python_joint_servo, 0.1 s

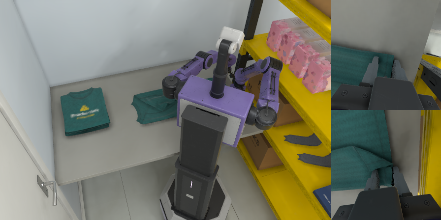R joints 115 -8 26 83 -12 -45 6, 494 -27 15, -7 7 -99, 69 -72 -10, 34. L joints 97 -13 9 40 -9 -67 91, 655 132 17, 11 24 -97, 69 -72 -10, 35. Torso joints 759. Base. Camera -931 -208 1423, 60 29 -75, 44 -90 0
right.servo_j([2.005, -0.144, 0.446, 1.447, -0.208, -0.779, 0.107])
right.gripper.move(0.034)
left.servo_j([1.687, -0.231, 0.160, 0.701, -0.158, -1.162, 1.583])
left.gripper.move(0.035)
torso.move(0.759)
base.move(0.000, 0.000, 0.000)

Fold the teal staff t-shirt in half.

right.servo_j([2.006, -0.152, 0.447, 1.451, -0.209, -0.770, 0.112])
right.gripper.move(0.027)
left.servo_j([1.701, -0.227, 0.157, 0.732, -0.163, -1.141, 1.579])
left.gripper.move(0.027)
